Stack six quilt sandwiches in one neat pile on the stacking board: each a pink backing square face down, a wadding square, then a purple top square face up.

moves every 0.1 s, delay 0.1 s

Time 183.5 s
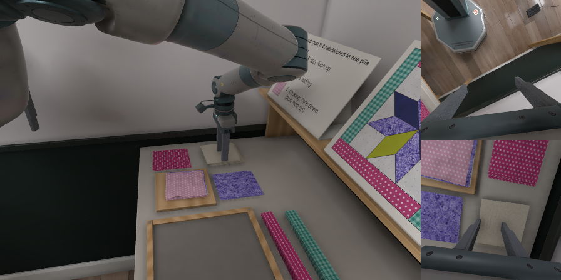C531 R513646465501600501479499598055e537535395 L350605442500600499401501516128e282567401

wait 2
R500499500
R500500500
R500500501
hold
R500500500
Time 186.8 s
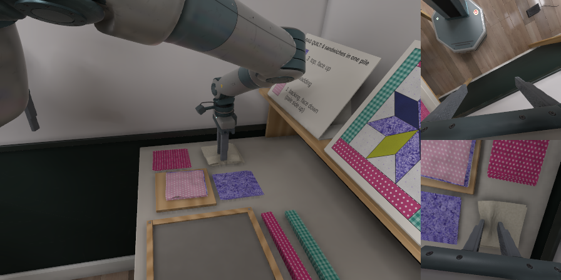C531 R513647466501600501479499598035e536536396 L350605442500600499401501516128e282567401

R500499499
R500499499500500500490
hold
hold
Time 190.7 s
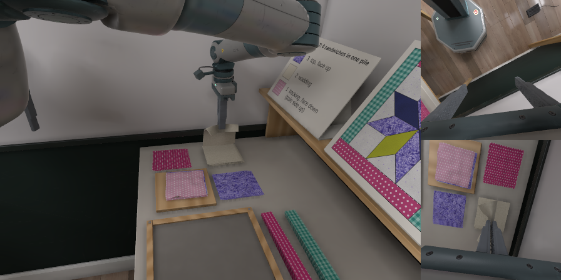C531 R512620471501600501479500598004e541522397 L350605442500600499401501516128e282567401

hold
hold
hold
R493497492500502500500
R485496484500504500500
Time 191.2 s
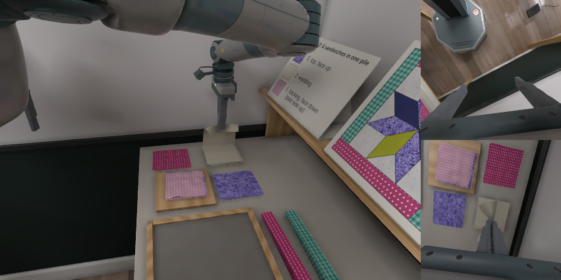C531 R512620471501600501479500598004e542522396 L350605442500600499401501516128e282567401

R477495475500506500500
R471494469500507500500
R467495465500507500500
R464495462500507501500
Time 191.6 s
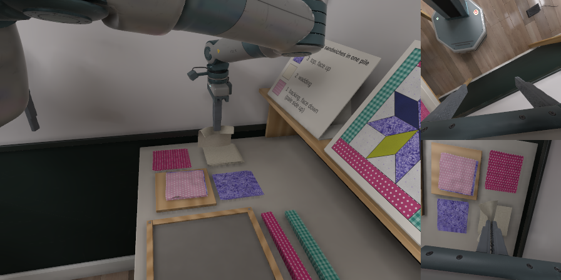C531 R505618464501600501485499599004e544522393 L350604442500600499401501516128e282567401

R463497459
R461498458500504501500e504501494
R459500455
R458502455
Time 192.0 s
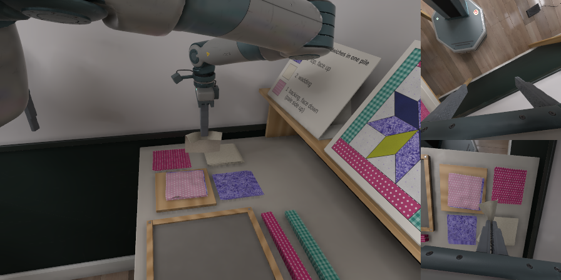C531 R493618452501600502490499600004e547522390 L350605442500600499401501516128e282567401

R462506459
R469510466
R481518477
R490524485
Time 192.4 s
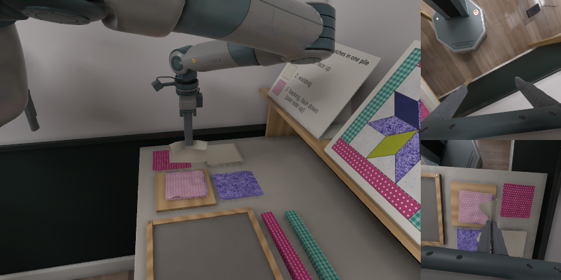C531 R482620439501600501491499600004e546526389 L349605442500600499401501516128e282567401

R497523488
R500518485
R501514479
R502513473
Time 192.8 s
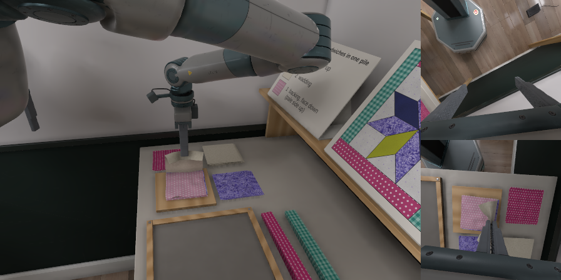C531 R481627435501600501491499600004e546530388 L350605442500600499401501516128e282567401

R502514473498500500500
R502516475496500500500
R501521476494500499500
R501525477493501499500
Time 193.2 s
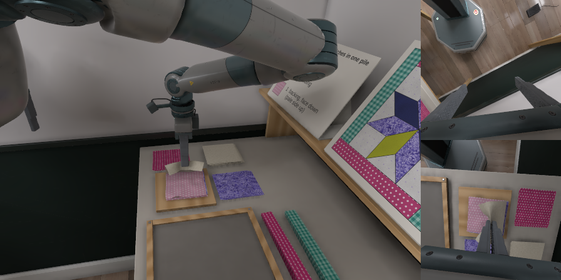C531 R481632427501600499491501600004e547532384 L350604442500600499401501516128e282567401

R501527480494501499500
R502525485
R502523489e496509500
R502520492501500500500
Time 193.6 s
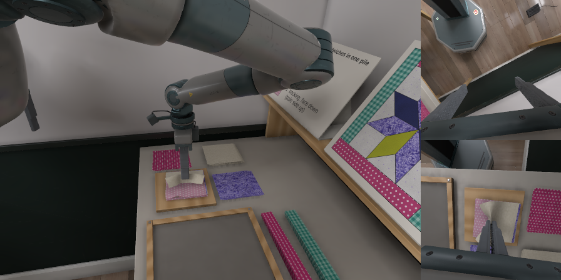C531 R482640422502600493491507599004e545536384 L350605442500600499401501516128e282567401

R501515495504500500500
R500510497506500501500
R500505498506500501500
hold
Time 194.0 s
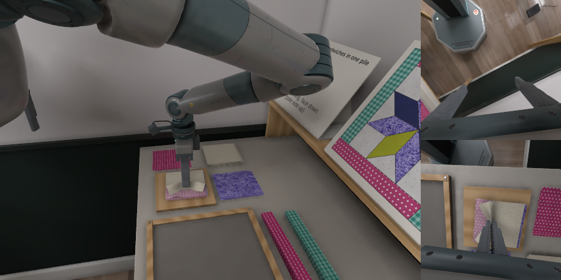C531 R482645420501600497491503600004e546538382 L350605442500600499401501516128e282568401

hold
hold
hold
R500499500501500500500
R500499500502500500500
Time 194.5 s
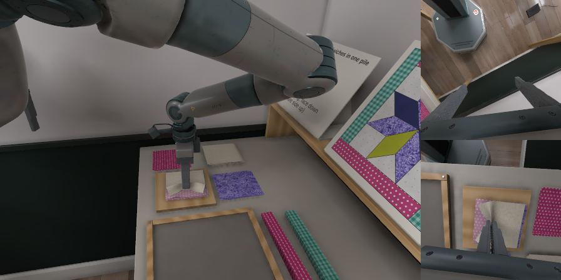C531 R482645420501600499491501600004e546538381 L350605442500600499401501516128e282568401

hold
hold
hold
R499499499
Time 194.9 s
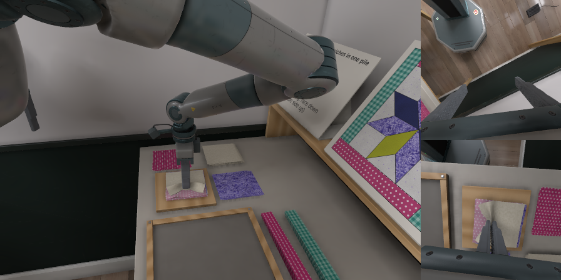C531 R482645421500600501491499600004e547538380 L350605442500600499401501516128e282568401

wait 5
R500500499
R501500500
hold
hold
R500500499
hold
R500501499
hold
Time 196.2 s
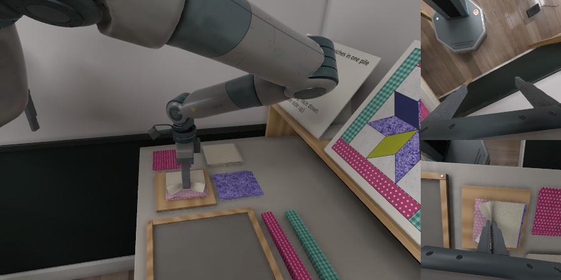C531 R482646421500600501491499600004e547538380 L350605442500600499401501516128e282568401

hold
R500499499
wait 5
R500500498500500500514
R500500496500500500510
R500500494
R500500493500500500507
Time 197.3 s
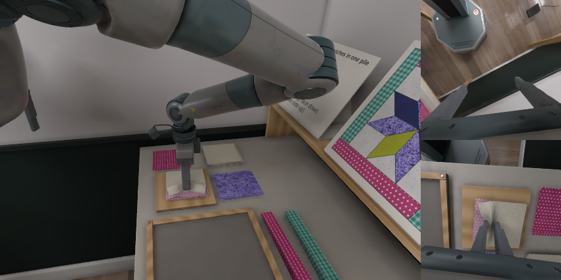C531 R482646420500600501491499600014e547538380 L350605442500600499401501516128e282568401

R500500493
R500499493500500500508
R500499493
R500499494500500500505
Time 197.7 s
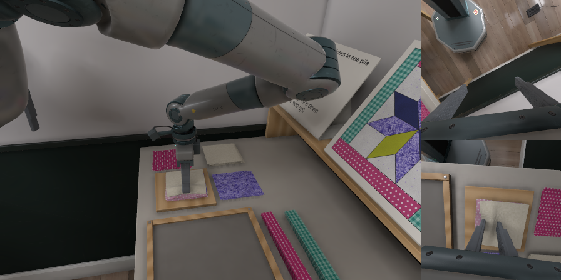C531 R482646418500600501491499600029e547538379 L350605442500600499401501516128e282568401

R500500495
R500499497
R500497498
R500492498
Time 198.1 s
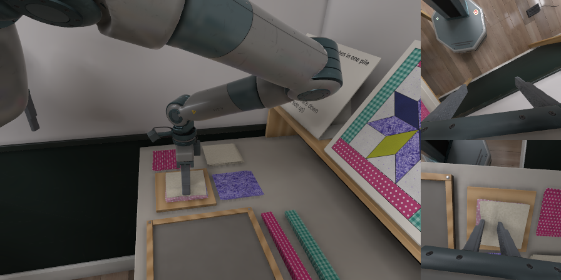C531 R483646417500600501491499600034e548538378 L350605442500600499401501516128e282568401

R500484499
R499478499
R499481500
hold
